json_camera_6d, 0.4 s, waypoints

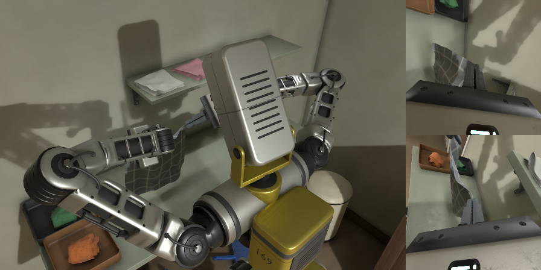R -44 -37 1096, -86 44 25, -41 -90 16, 2. L -220 46 990, -56 14 82, -27 -96 -2, 2. Base. Camera 917, 0 -80 -60
{"right": {"position": [-0.044, -0.037, 1.096], "rotation": [-0.298, -0.036, -0.954, -0.412, -0.897, 0.163], "gripper": 0.002}, "left": {"position": [-0.220, 0.046, 0.990], "rotation": [-0.783, 0.228, -0.578, -0.268, -0.963, -0.017], "gripper": 0.002}, "base": [0.000, 0.000, 0.000]}

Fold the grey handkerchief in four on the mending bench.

{"right": {"position": [-0.033, -0.007, 1.104], "rotation": [-0.216, 0.057, -0.975, -0.495, -0.867, 0.059], "gripper": 0.005}, "left": {"position": [-0.210, 0.077, 0.994], "rotation": [-0.788, 0.251, -0.562, -0.373, -0.921, 0.111], "gripper": 0.000}, "base": [0.000, 0.000, 0.000]}
